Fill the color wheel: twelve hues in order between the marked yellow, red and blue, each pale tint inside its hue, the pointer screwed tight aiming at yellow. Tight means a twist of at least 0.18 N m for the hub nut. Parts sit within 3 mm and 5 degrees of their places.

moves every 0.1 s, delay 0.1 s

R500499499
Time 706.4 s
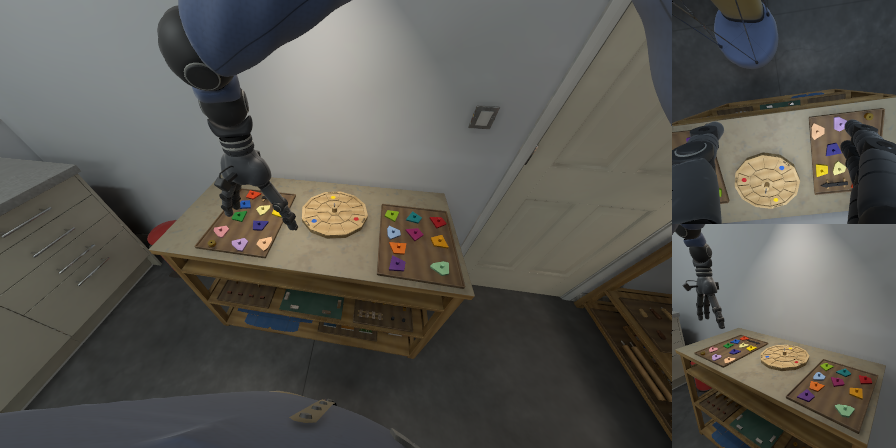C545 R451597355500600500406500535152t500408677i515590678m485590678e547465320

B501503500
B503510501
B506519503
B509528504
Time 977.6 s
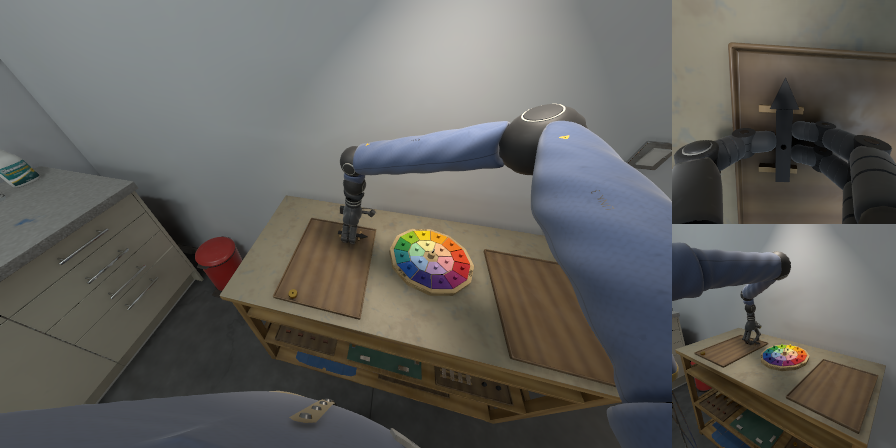C545 R515677409500600500475500403015t500481658i515517660m485518660e592545346

Ri500497499m500497499
hold
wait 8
R499497499
R499495499
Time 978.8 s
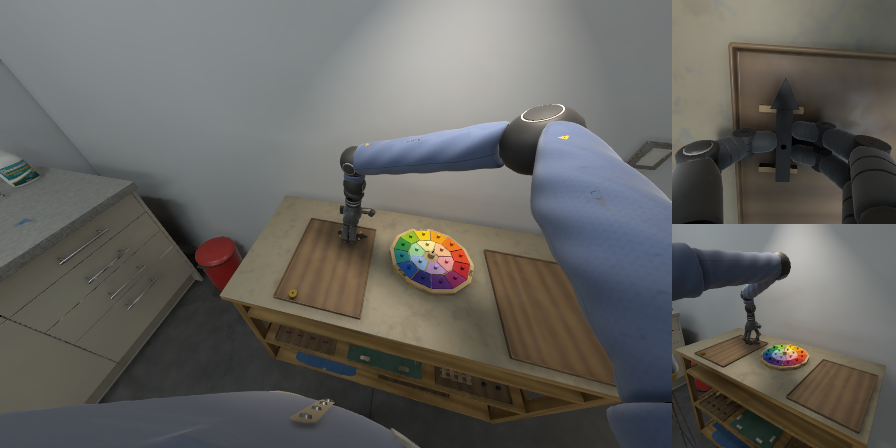C545 R515677409500600500475500403014t500481658i515517660m485518660e592545346

R499492500
R499491499
R499490499
R499490499
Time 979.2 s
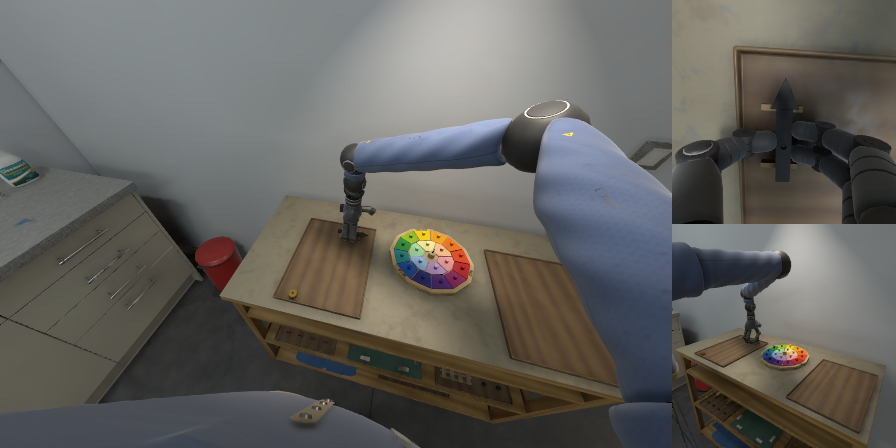C545 R515674409500600500475500403014t500481658i515517660m485518660e592544346

R499489500
R499489500
R499490500
R499491500
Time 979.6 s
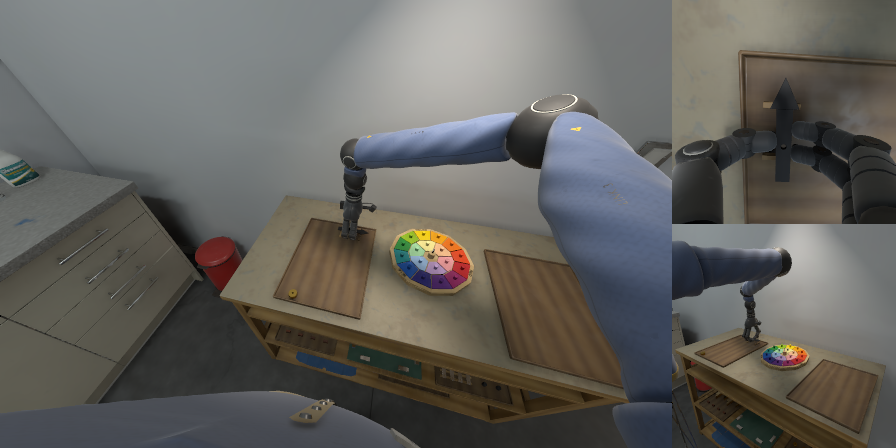C545 R515670409500600500475500403014t500481658i515517660m485518660e593541345

R499494500
hold
hold
R499497499
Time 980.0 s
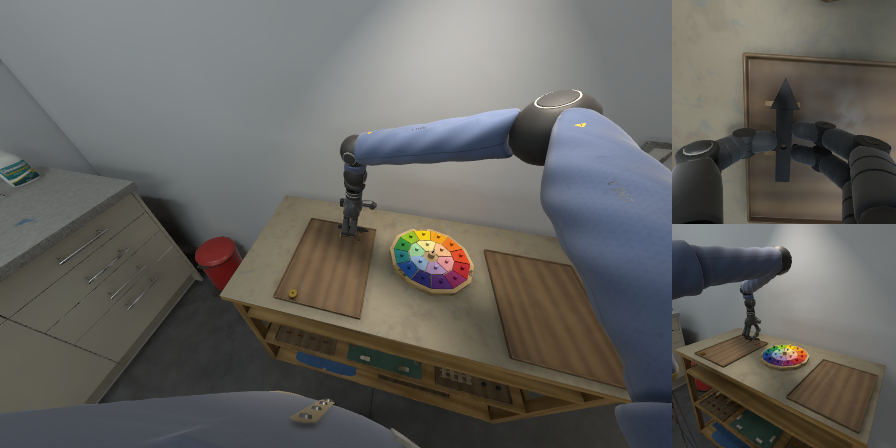C545 R515668409500600500475500403014t500481658i515517660m485518660e593540345

R499494499
R500489498500498500500
R503485497500497500500
R508481496500494500500
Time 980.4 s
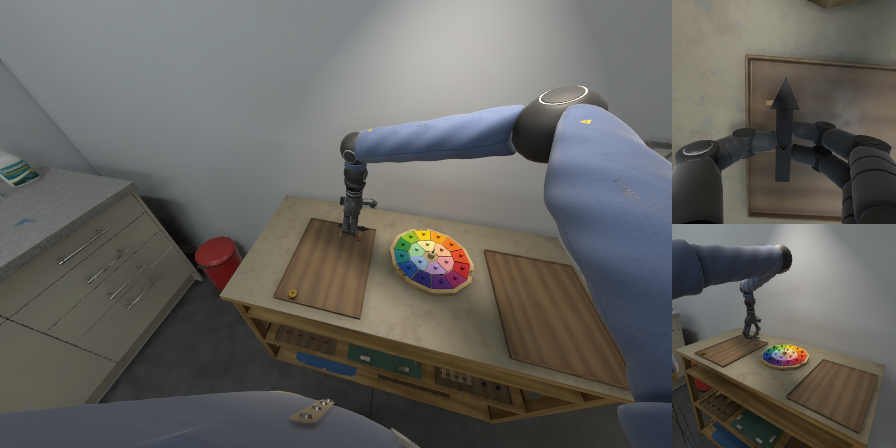C545 R516665408500600500477500403014t500481658i515517660m485518660e594538345

R512479495500491500500
R516480493500488500500
R519484491499486500500
R521487491499485500500e516484491
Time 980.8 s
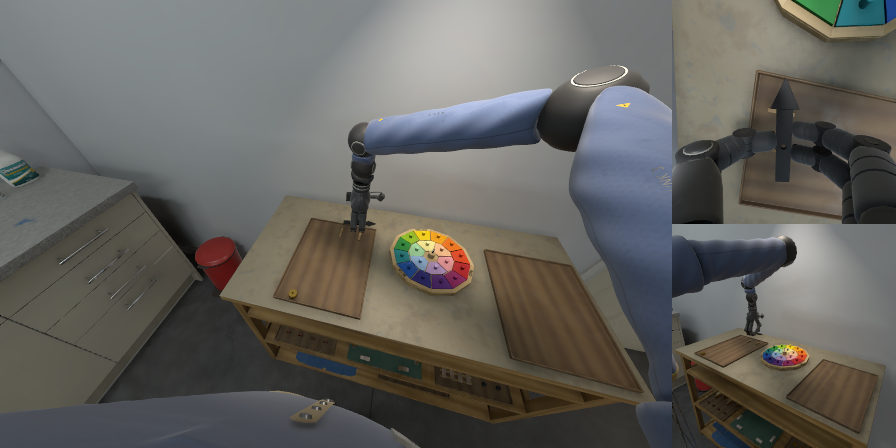C545 R523656406500600500494500400014t500481658i515517660m485518660e601529341

R522490490499484500500e517485491
R523492490500484500500e518488490
R523494490500484500500
R523496490500483500500
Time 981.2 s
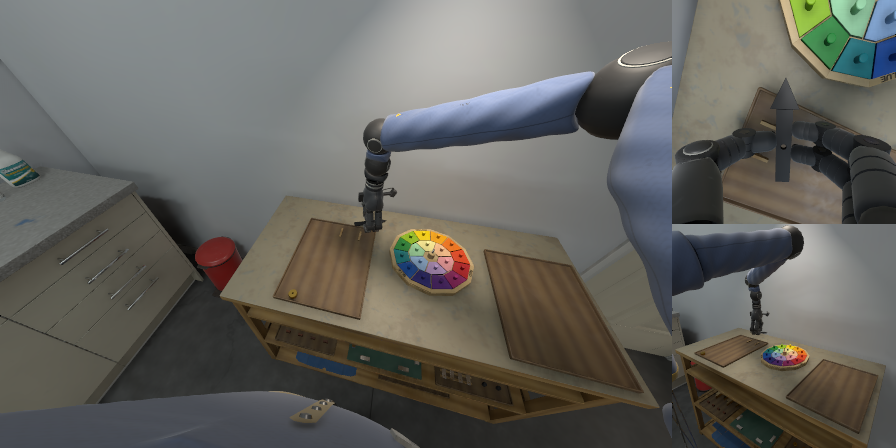C545 R532653402500600500516500401014t500481658i515517660m485518660e608523338

R523497491500483500500
R523499490499483500500
R524499489499483500500
R524499490500482500500
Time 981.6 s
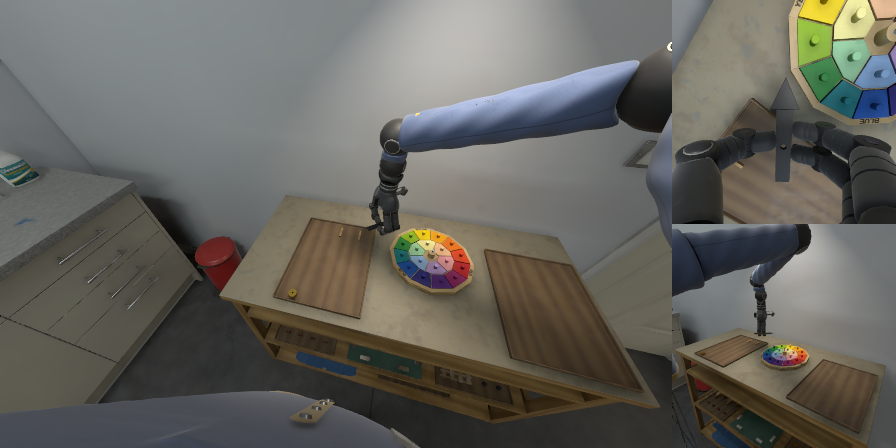C545 R543652398499600499541500409014t500481658i515517660m485518660e616519333

R524499490500482500500
R524499490500483500500e514490490
R524499490500483500500e514490489
R524499489500482499500
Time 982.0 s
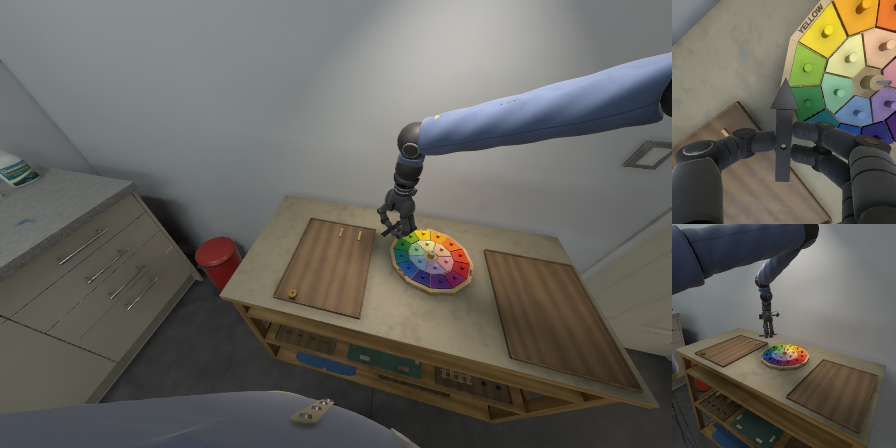C545 R555653393499600500566500425014t500481658i515517660m485518660e624514327

R524499489500482500500
R524497489500483500500
R524499488500483500500
R524500489500483500500
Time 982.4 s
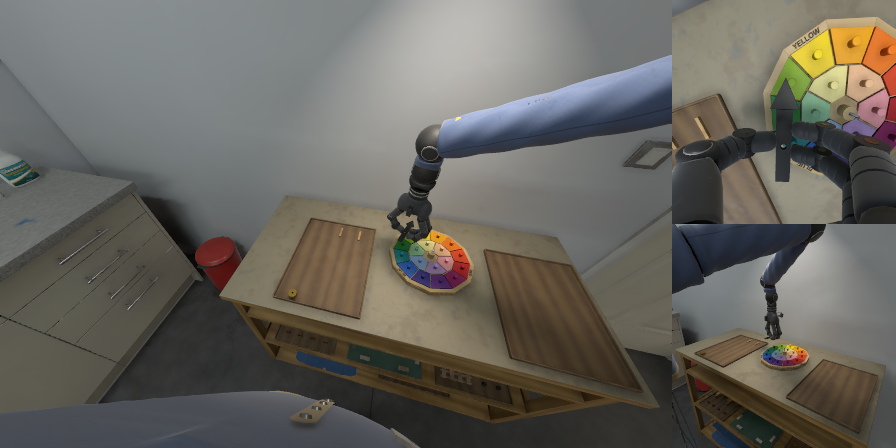C545 R565653389500600500582500443014t500481658i515517660m485518660e630511322

R524499490500483500500e518502488
R524498490500482499500e522508487
R524499490500482499500e520506487
R523500490500483500500e516502487
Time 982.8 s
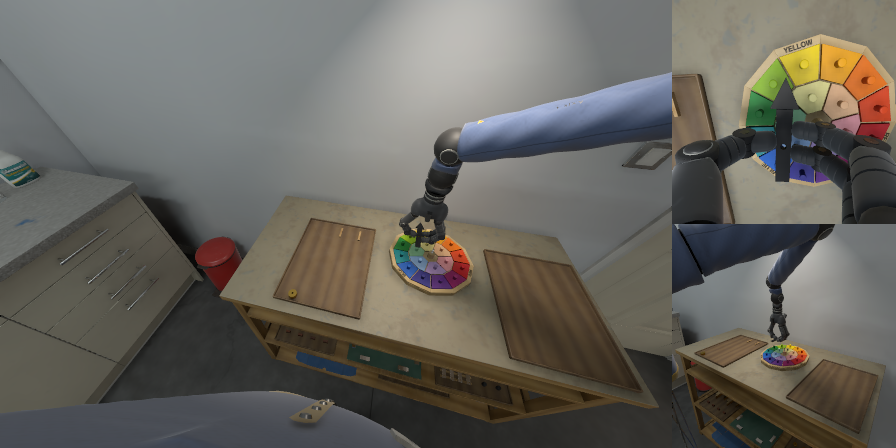C545 R576653385500600500594500467014t500481658i515517660m485518660e638511316

R522500490499484500500e518506486
R520502490500485500500e520514487
R517505491500487500500e517512490
R511509494500492499500
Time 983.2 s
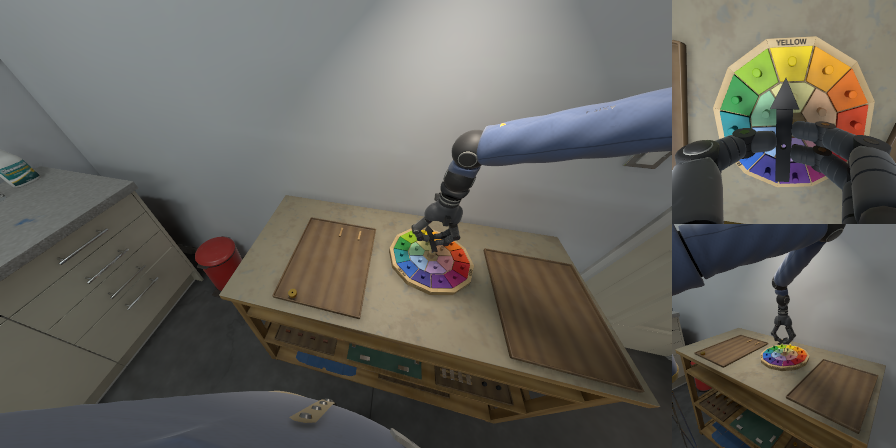C545 R586654381499600500600501490014t500481658i515517660m485518660e646513310

R504512497500496499500
R500510499
R500505499
hold
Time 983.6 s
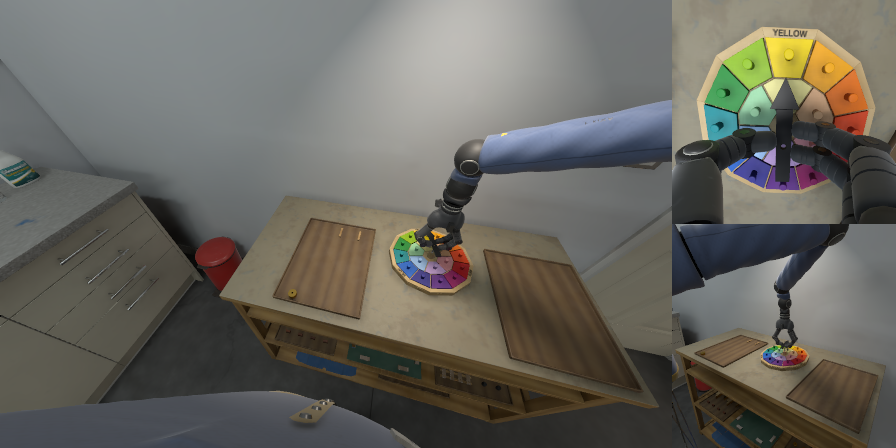C545 R589659380500600499600500496014t500481658i515517660m485518660e648516309

hold
hold
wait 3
R498498500
hold
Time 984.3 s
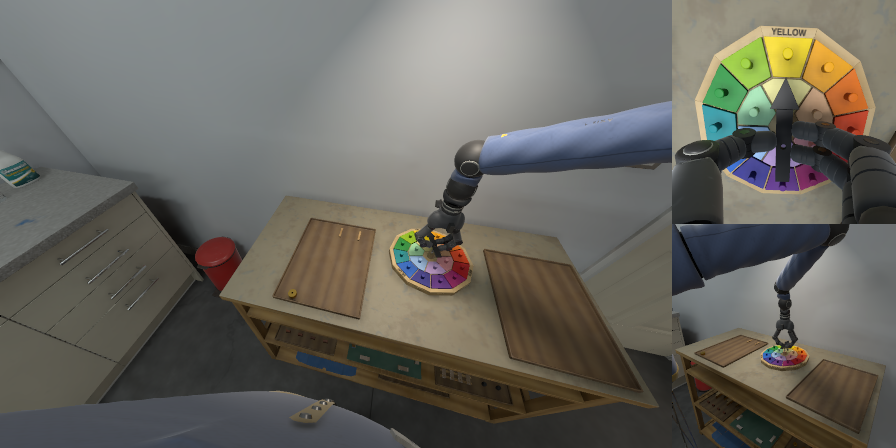C545 R589659380500600500600500496014t500481658i515517660m485518660e648517309

hold
hold
R499501499
R500504498
R500505498
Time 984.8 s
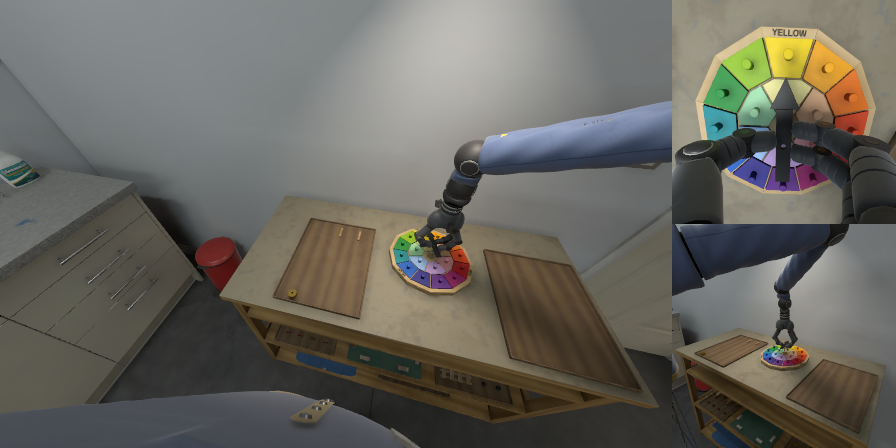C545 R588660380500600500600500496014t500481658i515517660m485518660e648517309

R500503499
R500502499
R499501499
hold
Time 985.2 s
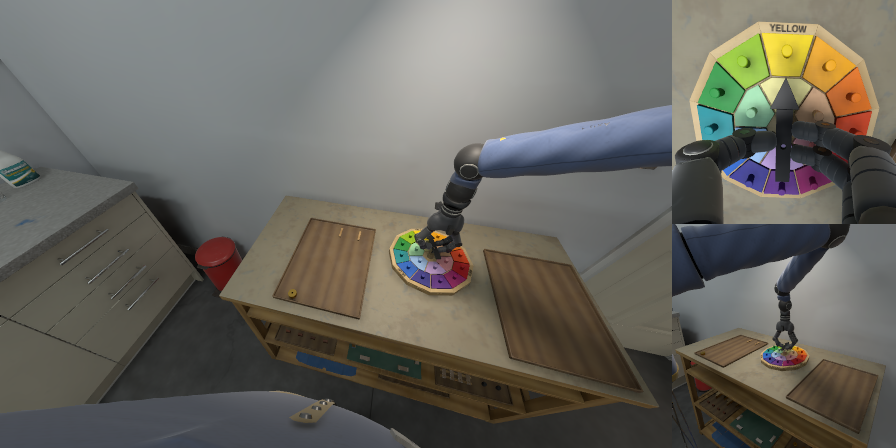C545 R589662380500600500600500496014t500481658i515517660m485518660e649518309

hold
R499499500
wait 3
R498500500
R498501500
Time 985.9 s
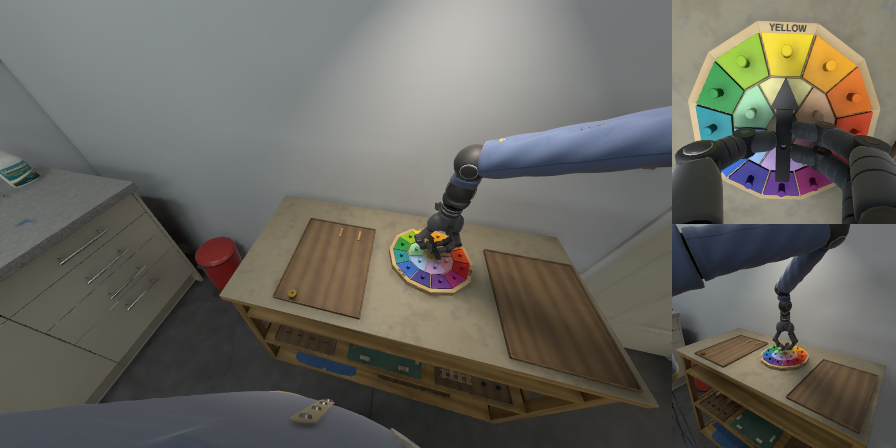C545 R589662380500600500600500496014t500481658i515517660m485518660e649518309

R499501500
R499501500
R499501499
R499501499
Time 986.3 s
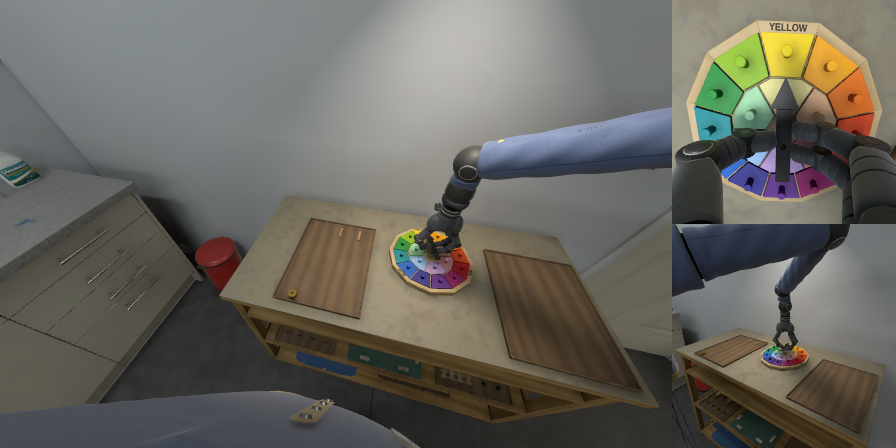C545 R589663380500600500600500496014t500481658i515517660m485518660e648519310

R499502499
R498503499
R499503499
R499503500
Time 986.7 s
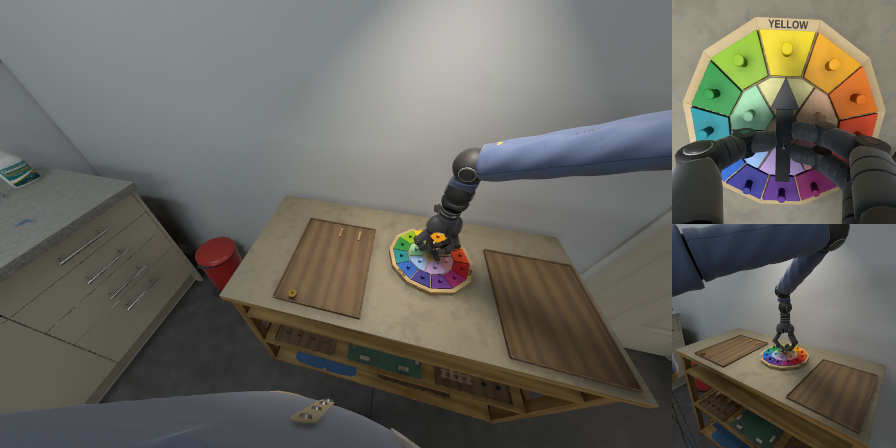C545 R589665380500600500600500496014t500481658i515517660m485518660e649520310

R499503500
R498503500
R498503499
R499498499
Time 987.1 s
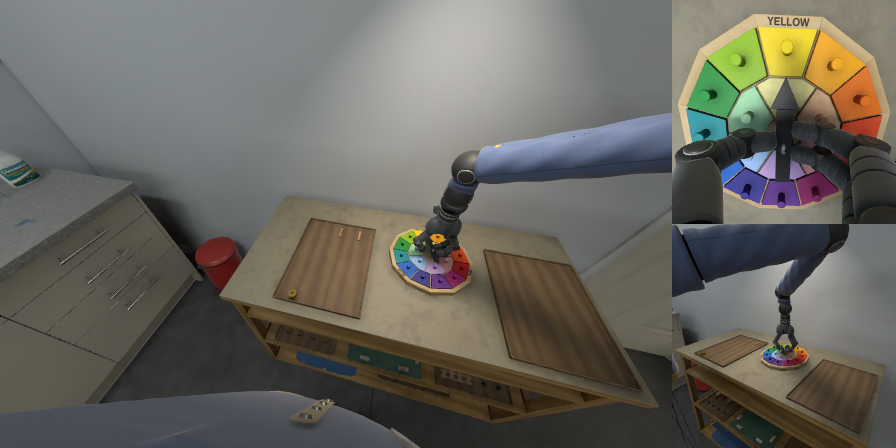C545 R589667380500600500600500496014t500481658i515517660m485518659e648521311

hold
hold
hold
hold
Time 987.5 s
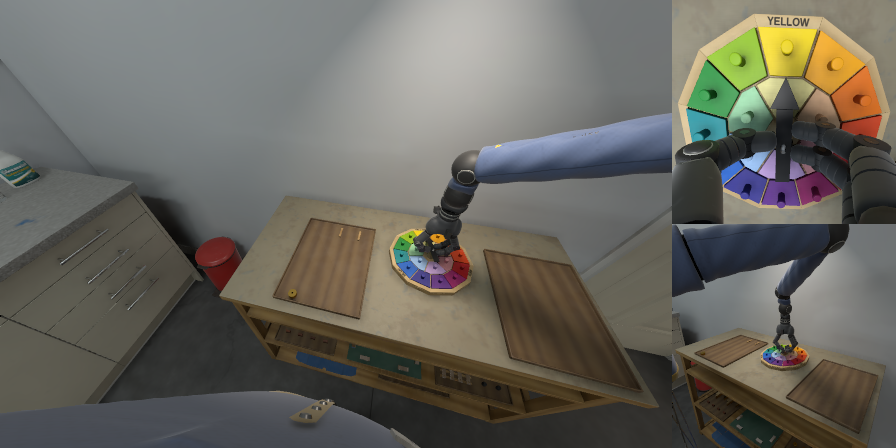C545 R589666380500600500600500496014t500481658i515517660m485518660e649521311

hold
R498499500
hold
hold
R499500499
hold
hold
hold
R499499499
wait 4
R499500500
hold
hold
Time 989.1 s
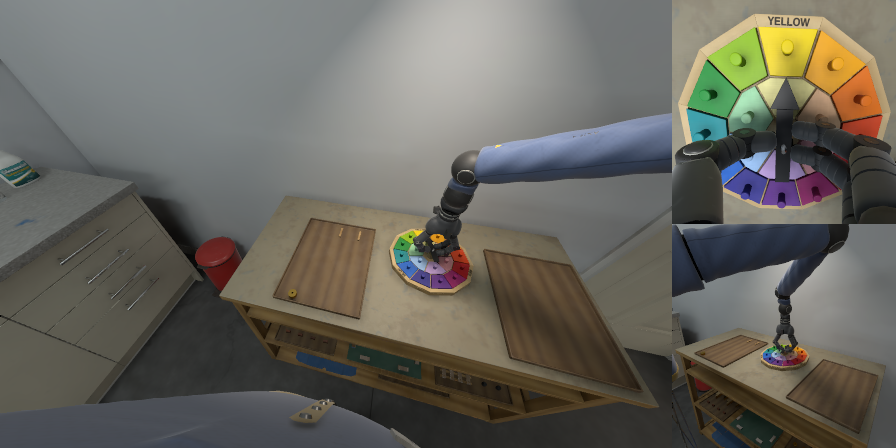C545 R589667380500600500600500496014t500481658i515517660m485518659e649522311

Rt500501499i500498499m500498499
Rt500501500i500499500m500499500
R498499500t500499500i500501500m500501500
Rt500497500i500503500m500503500
hold
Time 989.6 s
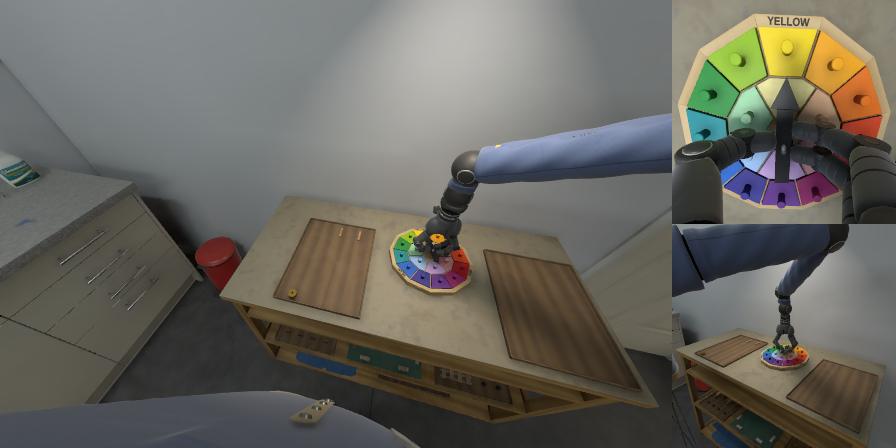C545 R589667380500600500600500496015t500480658i515518660m485518659e648522311

hold
R499498499
Ri500501500m500501501
hold
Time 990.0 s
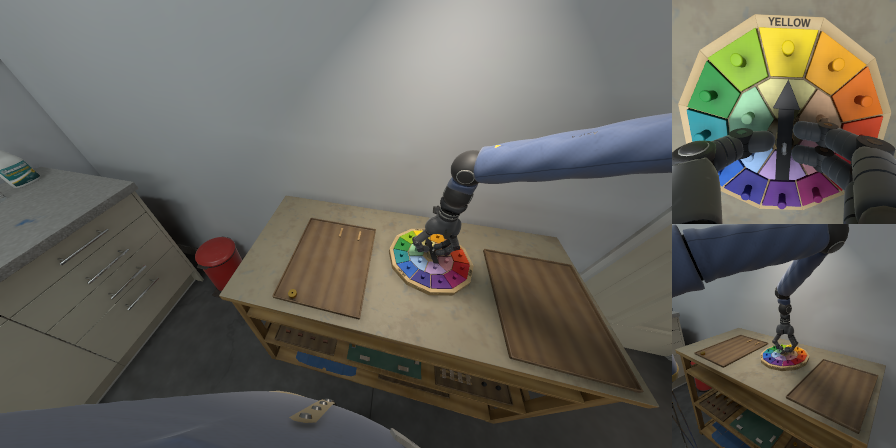C545 R589667380500600500600500496020t500478658i515520660m485520659e648521311

Rt500500501i500501500
hold
hold
R499496500
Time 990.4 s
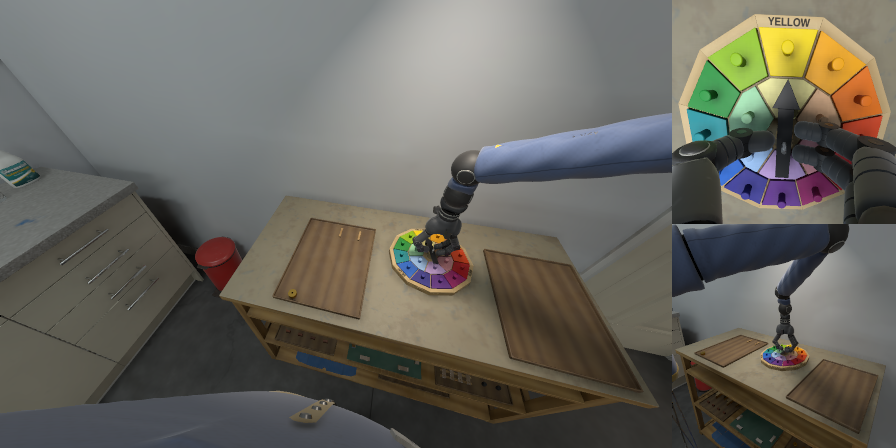C545 R589666380500600500600500496021t500478659i515521660m485521660e648521311

R499493500
R499489499
R499486499
R499484499
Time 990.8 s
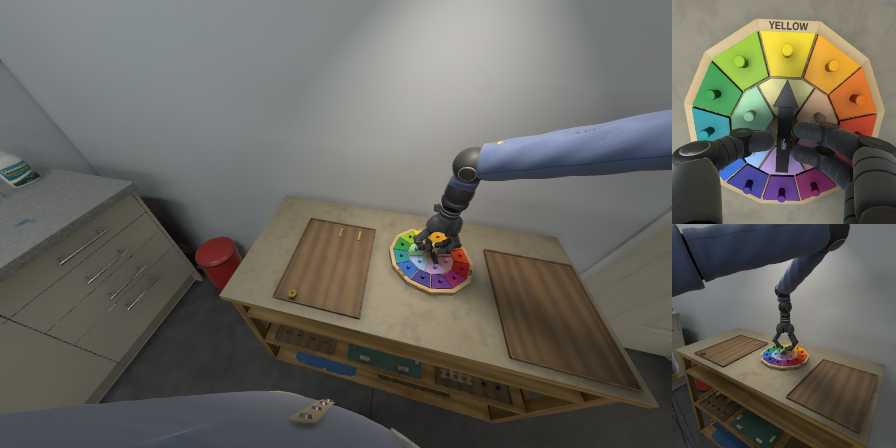C545 R589663380500600500600500496021t500478659i515521660m485521660e649519310

R499484500500499500500
R498487499
R495489498
R487488496
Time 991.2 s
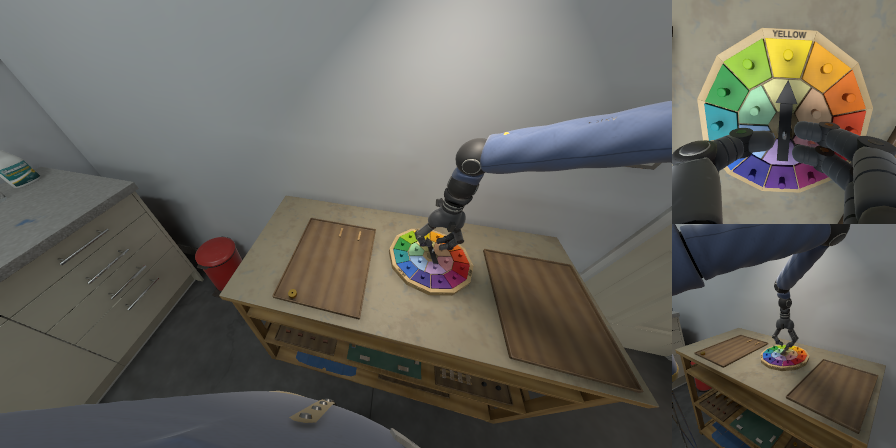C545 R589658380500600500600500497021t500478659i515521660m485521660e649516308

R478486494
R468487490
R461490488e485494512
R458493487
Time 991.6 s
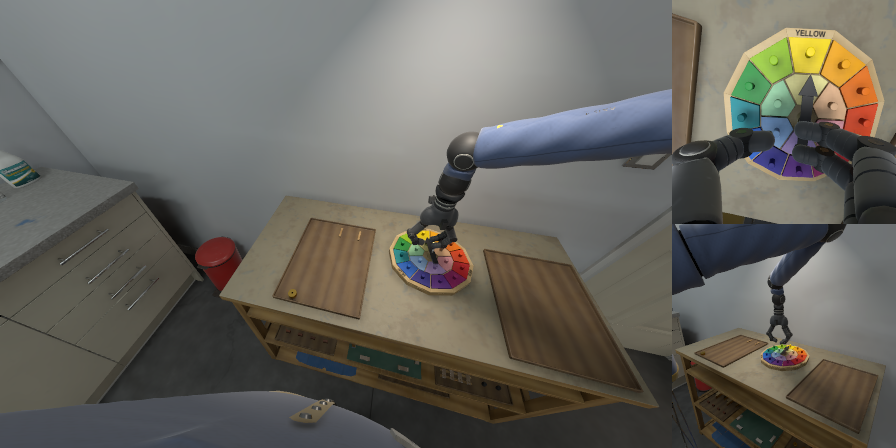C545 R578653377500600500600500497021t500478659i515521660m485521660e646514310

R457494487
R456495485500499500500
R454496483
R453497484
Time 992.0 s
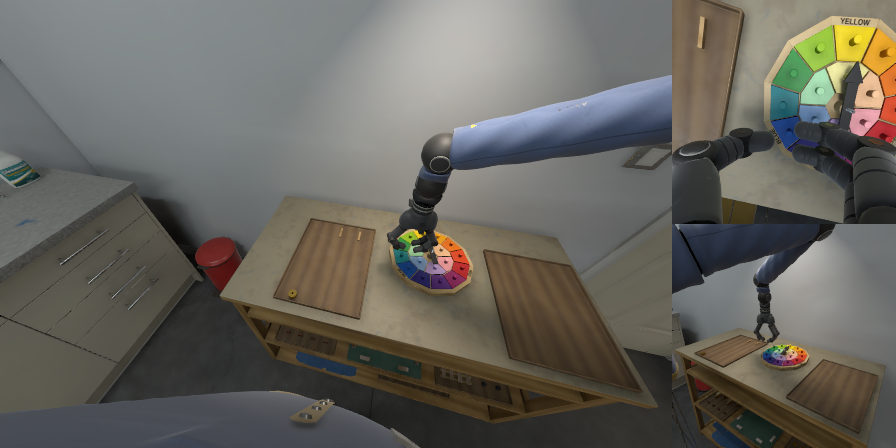C545 R560651371500600500600500498021t500478659i515521660m485521660e638512316

R453499486e474501519
R453499487500499500500
R453499486
R453500485
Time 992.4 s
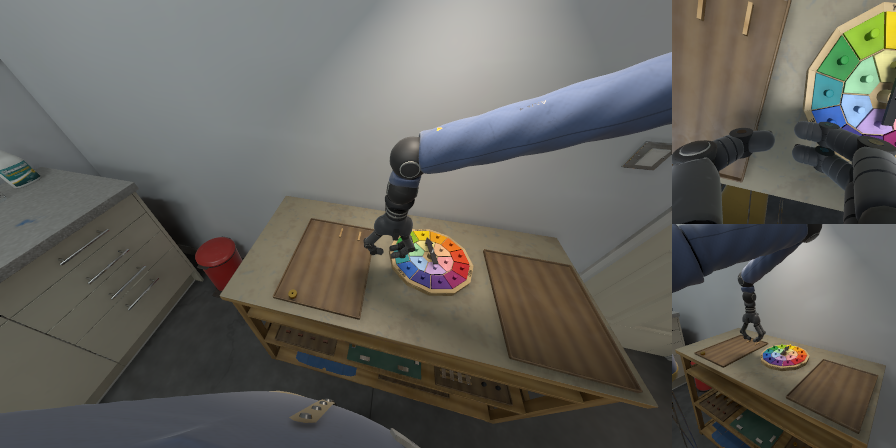C545 R540651365501600500600499499021t500478659i515521660m485521660e626512324

R453500484
R453499484
R452498484500499500500e466502516
R452499484e464502516
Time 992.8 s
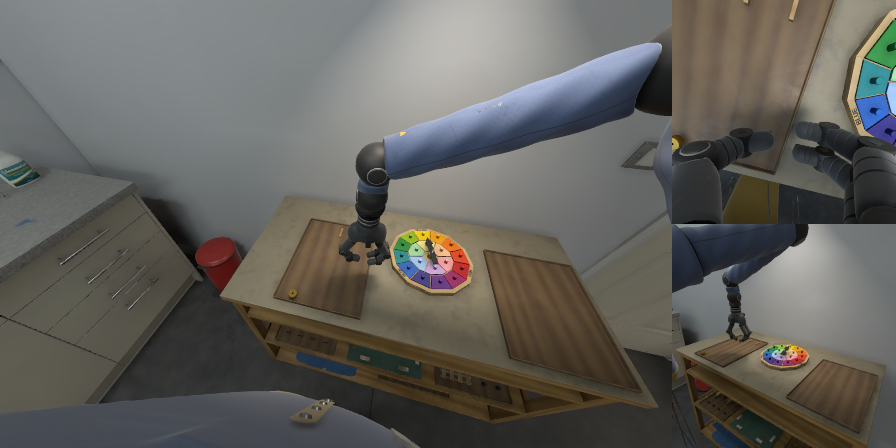C545 R520651358501600500600499499021t500478659i515521660m485521660e613513333

R452499484e464504515
R453498485e464505514
R453499485e464506513
R453499485500499501500e462505512
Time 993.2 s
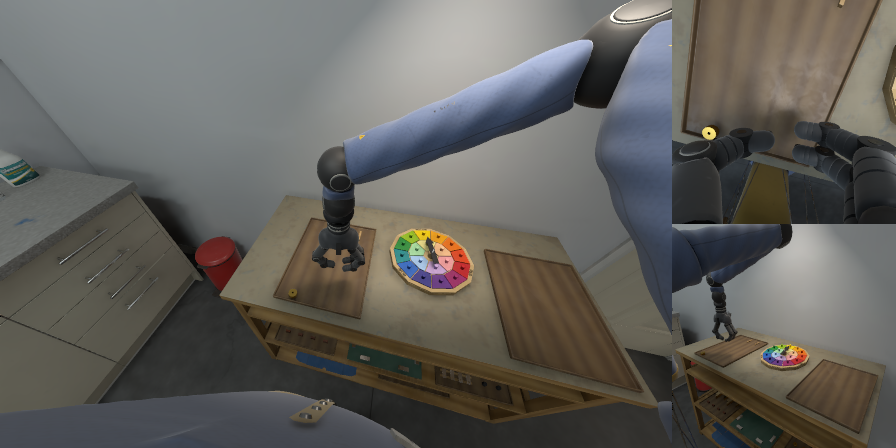C545 R499650351501600500600499500021t500478659i515521660m485521660e595513339

R453501485
R455502486
R457505486
R459508488500499500500
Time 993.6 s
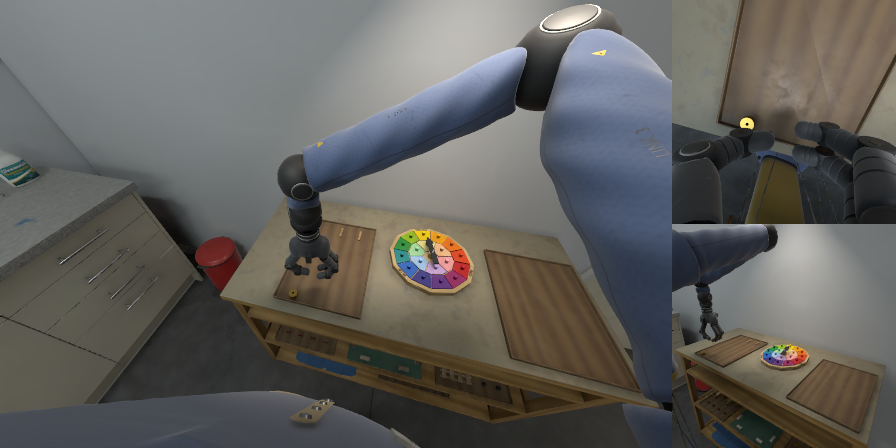C545 R480651345500600500600500500021t500478659i515521660m485521660e578516344

R463511490
R470513491
R478513493
R488511496
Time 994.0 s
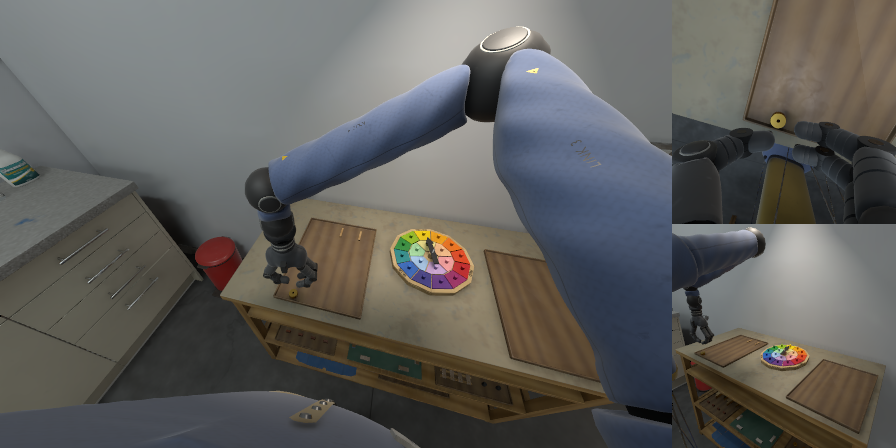C545 R465657341501600500600499501021t500478659i515521660m485521660e560522348

R495507498
R499503499
hold
hold
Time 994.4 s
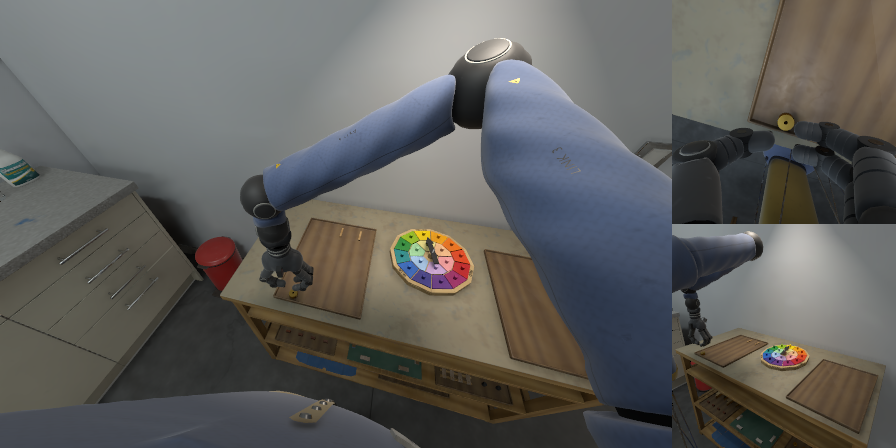C545 R463660341501600500600499501021t500478659i515521660m485521660e558524348

hold
R500499499
hold
R501499499
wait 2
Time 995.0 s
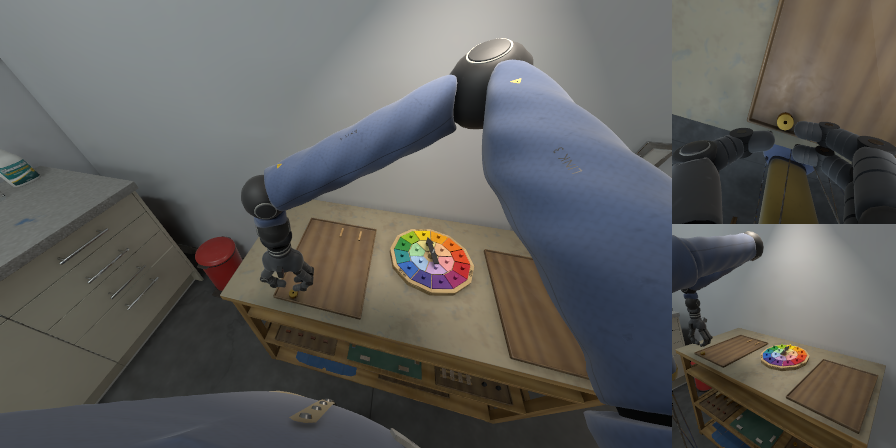C545 R464660341500600500600500501021t500478659i515521660m485521660e559524348

hold
Rt500497503i500503503m500503503
Rt500483513i500517513m500517513
R500500499t500459520i500542520m500542520
Rt500443515i500556515m500556515
Rt500450504i500550504m500550504
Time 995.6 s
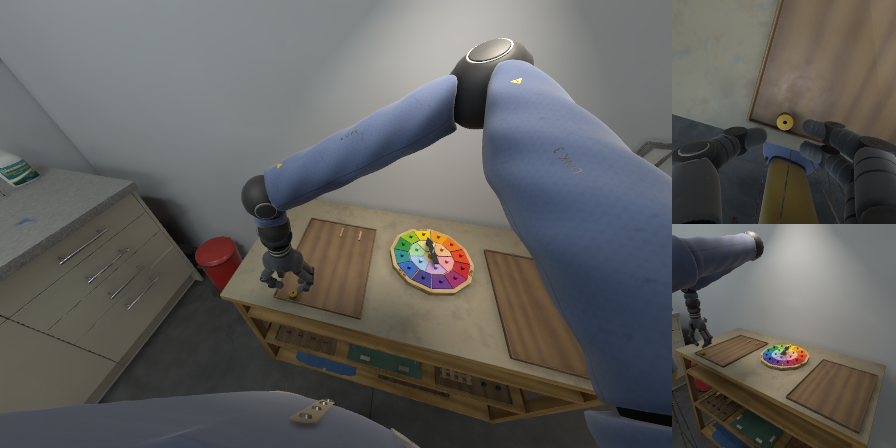C545 R464660341500600500600500501057t500460673i515539674m485539674e559524348

Rt500471498m500529498
Rt500487497i500513497m500513497
Rm500505499
Rt500498499
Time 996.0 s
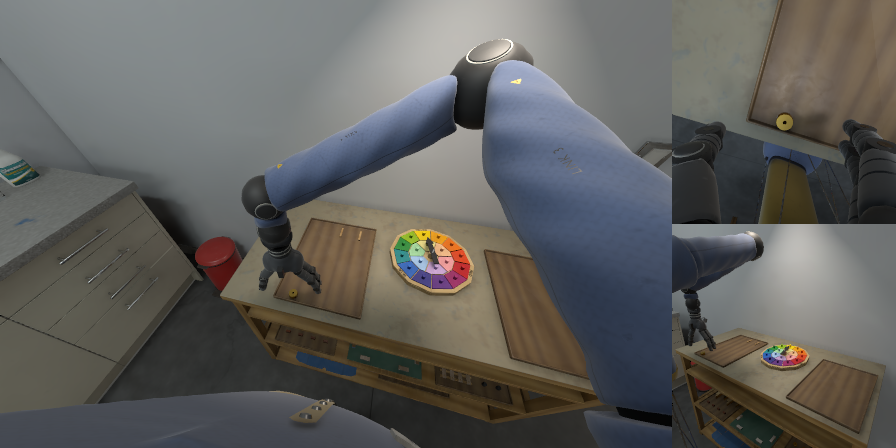C545 R464660340500600500600500501152t500410677i515589678m485588678e559524348

Rt500508500i500491500m500491500
R500500499t500512500i500488500m500488500
R500501499t500511500i500489500m500489500
R500502499t500509499i500489499m500489499
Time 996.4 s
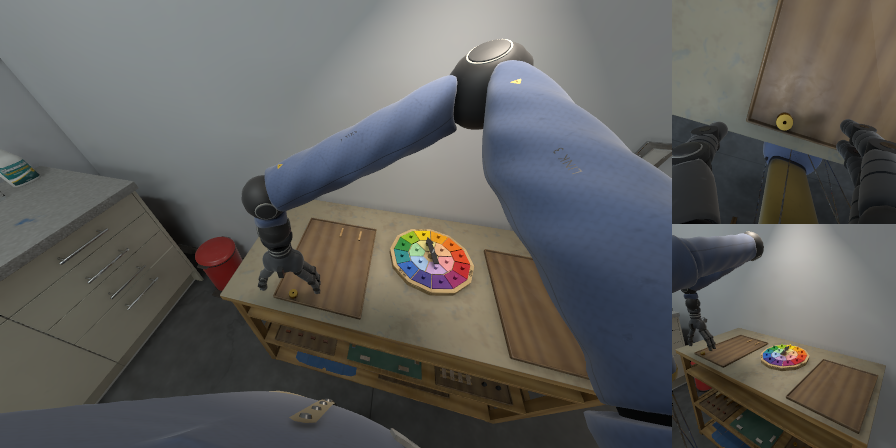C545 R464660340500600500600500501143t500416677i515581679m485582679e559524348

R499503500500499500500t500507500i500489500m500489500
R500503500t500506500i500489500m500489500
R500503500t500506500i500488500m500488500
R500503499t500507500i500488500m500488500
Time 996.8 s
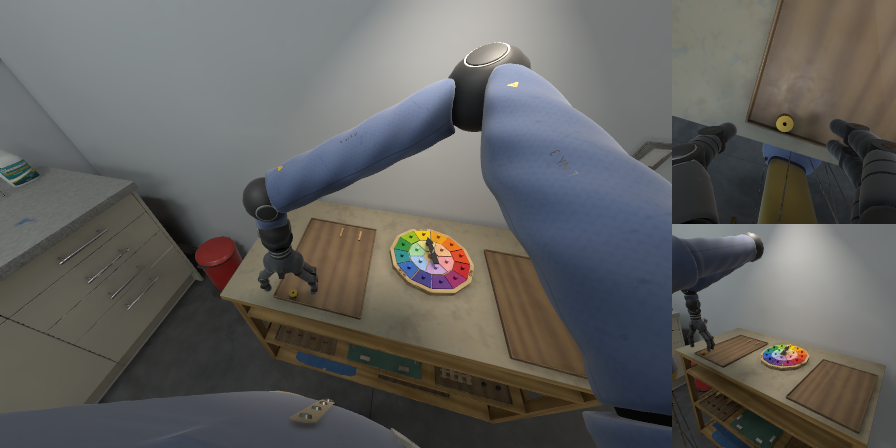C545 R464662341500600500600500502117t500427677i515567678m485567678e559526349

R500504499t500508500i500488500m500488500
R500505499500499500500t500508500i500488500m500488500
R500505499t500509500i500488500m500488500
R500504499t500509500i500488500m500488500
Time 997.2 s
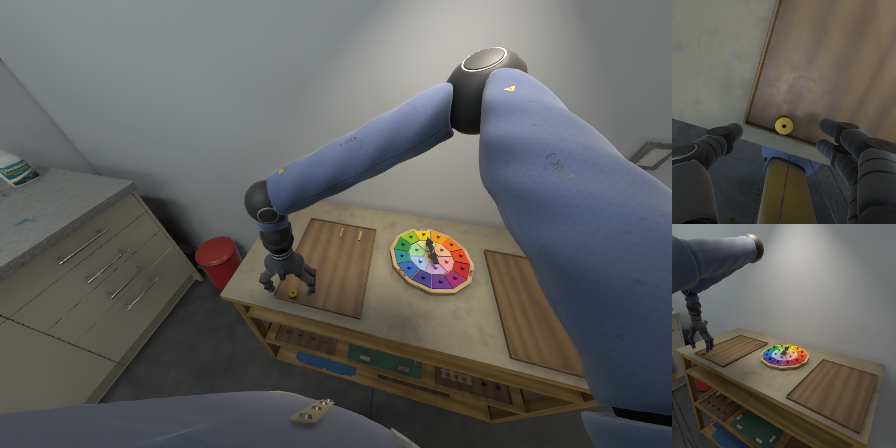C545 R464664341500600500600500503093t500436677i515552678m485552678e558527349

R500504499t500509500i500488500m500488500
R499504499t500509500i500488500m500488500
R499504499t500509500i500488500m500488500
R499504499t500511500i500489500m500489500
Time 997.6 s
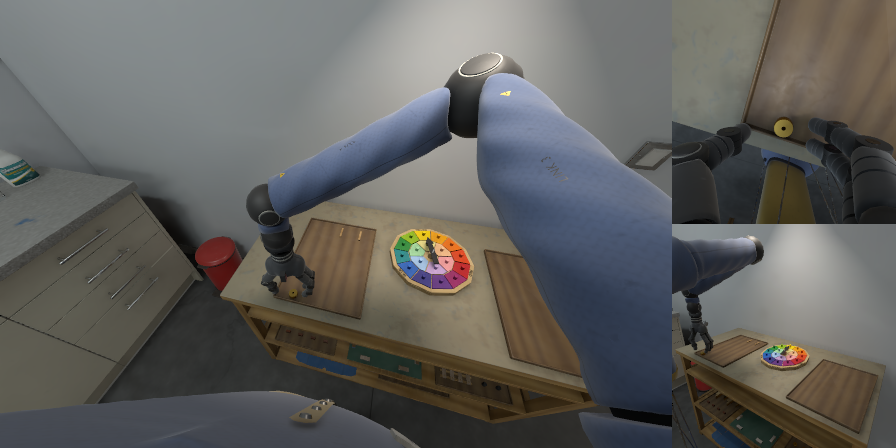C545 R464666341500600500600500503071t500446677i515539678m485540678e558529349

R500505499t500512500i500495500m500495500
R500505499t500512500i500496500m500496500
R500504499t500513500
R500503500t500502499i500497499m500497499
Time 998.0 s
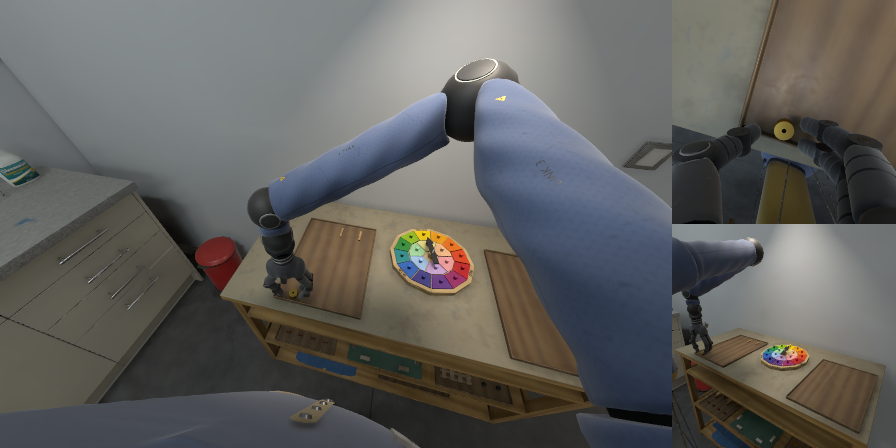C545 R464669341500600500600500503048t500460677i515530678m485530678e558530349

R500503500t500504499i500496499m500495499
R500504499i500499500m500499500
R500503499t500507499i500498500m500498500
R500502499t500509498i500496499m500496499
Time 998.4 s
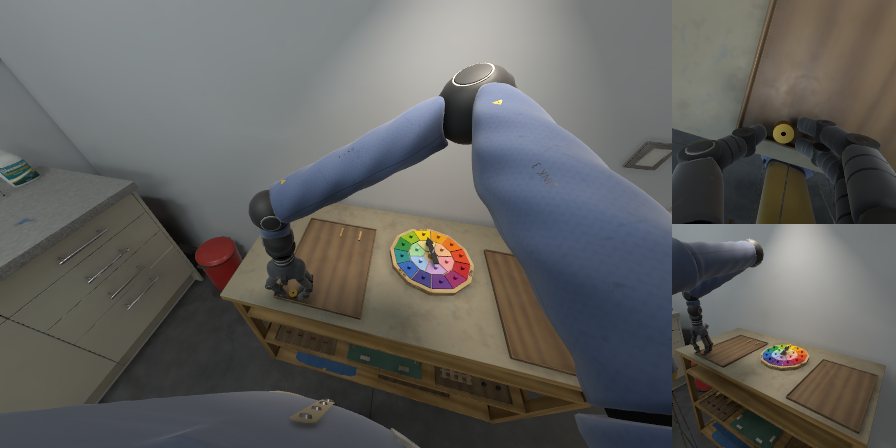C545 R464671341500600500600500503037t500467676i515527678m485527678e558532350

R499501499t500500501i500501500m500501500
Rt500499501i500503501m500503501
Ri500504501m500504501
hold
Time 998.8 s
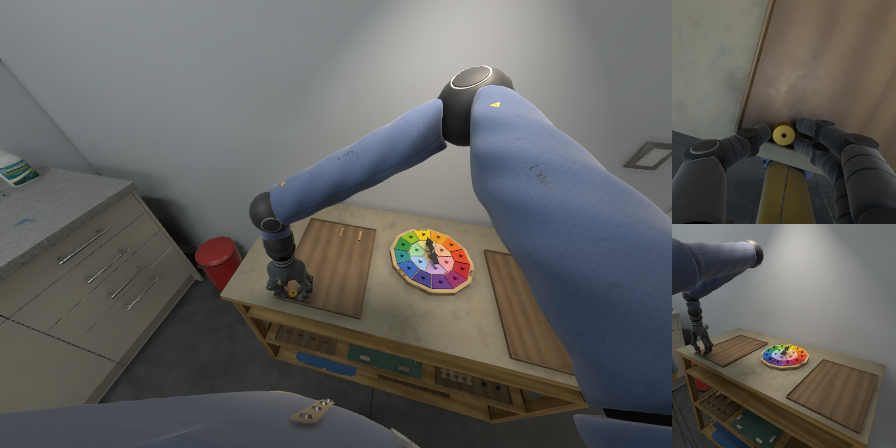C545 R464671341500600500600500503035t500470676i515527678m485527678e557532350

R500500499
hold
hold
Rt500505500i500495500m500495500
hold
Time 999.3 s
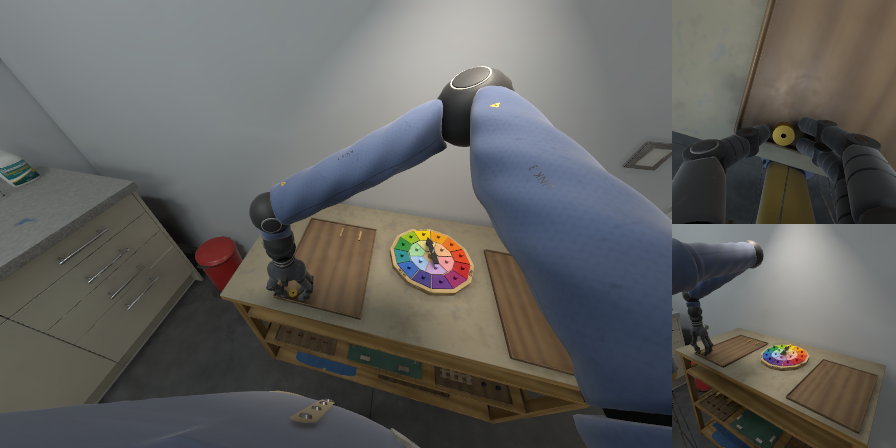C545 R464672341500600500600500503036t500470676i515528678m485528678e557533350

Ri500495500m500495500
Rt500505500i500495500m500495500
Rt500505500i500495500m500495500
Rt500505500i500495500m500495500
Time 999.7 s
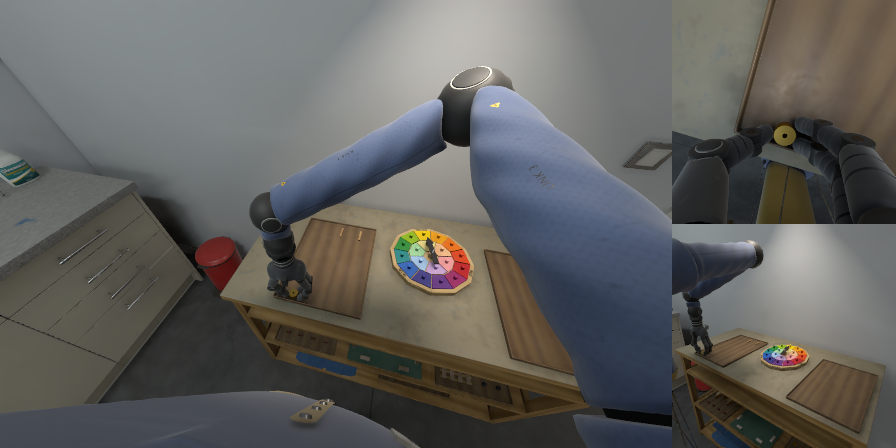C545 R464672341500600500600500503025t500475676i515523678m485523678e557533350

Rt500501500i500499500m500499500
Rt500503499i500497499m500498499
R500499499t500506497i500495498m500496498
R500498499t500508497i500494498m500494498
R499496499
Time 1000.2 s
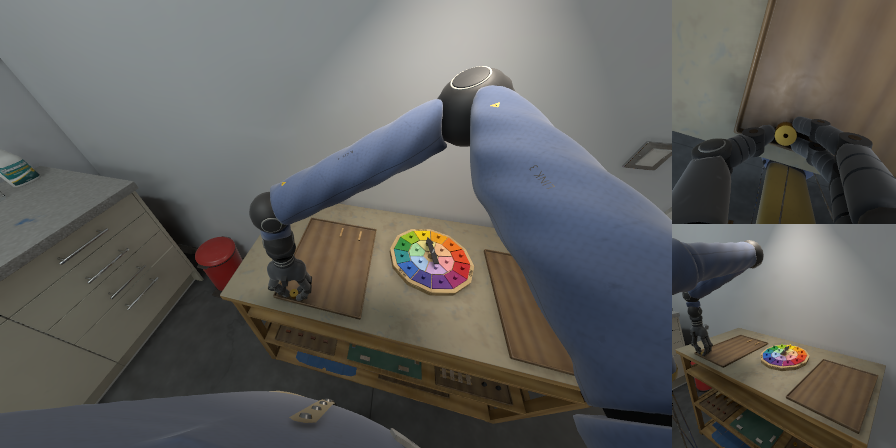C545 R464672341500600500600500503021t500477677i515521678m485520678e557533350

R499493499t500508498i500493498m500494498
R499492499e500492499
R499491499e501492499
R500489499
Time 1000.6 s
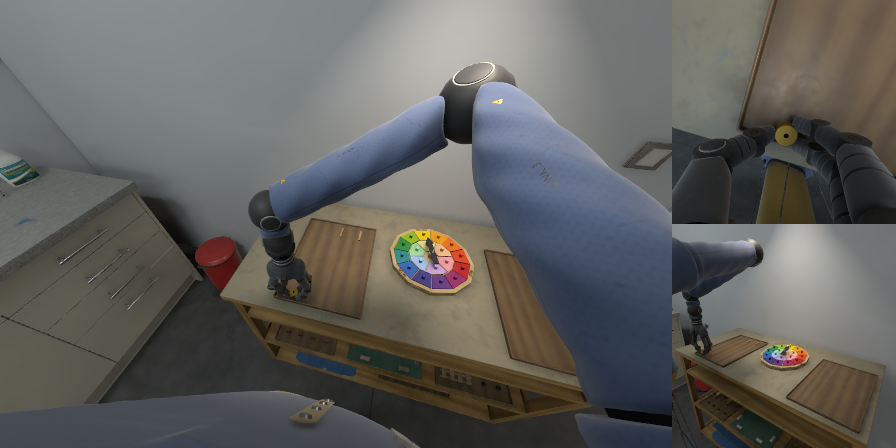C545 R464670341500600500600500503019t500478677i515520678m485520678e557530349

R500488499
R500487500
R500490500
hold
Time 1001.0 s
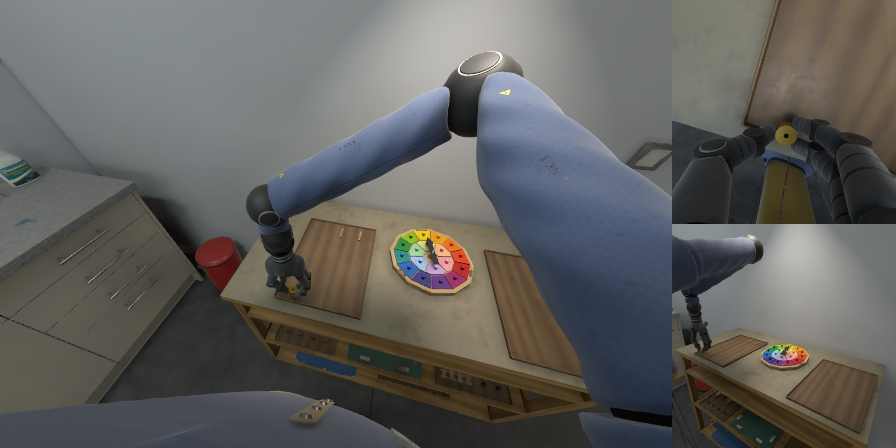C545 R464665341500600500600500503019t500478677i515520678m485520678e558527349

R499498499
hold
hold
R500497499
R500494499
